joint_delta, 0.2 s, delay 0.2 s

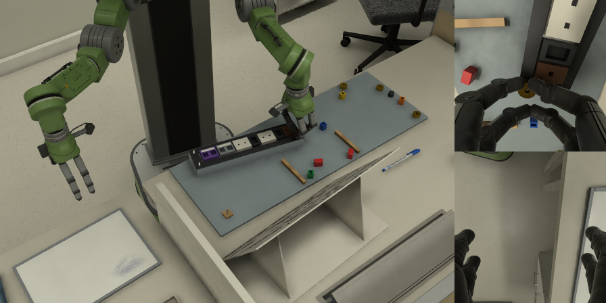R joints 35 -22 78 51 129 136 79, 408 -428 92, 0 0 -100, 97 25 0, 126, tips 18 -74 147, 18 74 147, -18 74 147, -18 -74 147. L joints -4 -28 87 41 36 -126 56, 469 204 71, -1 14 -99, -99 -15 -1, 3, tips 18 4 142, 18 -15 144, -18 -4 142, -18 6 143. Torso joints 673. Base. Camera 1370 -360 1129, -63 24 -74, 37 93 -2

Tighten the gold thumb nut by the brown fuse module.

R501499501501500500499500i500500500m500500500r500500500 L498495491518494505435497t500480487i500536477m500532476r500468476 B500500500
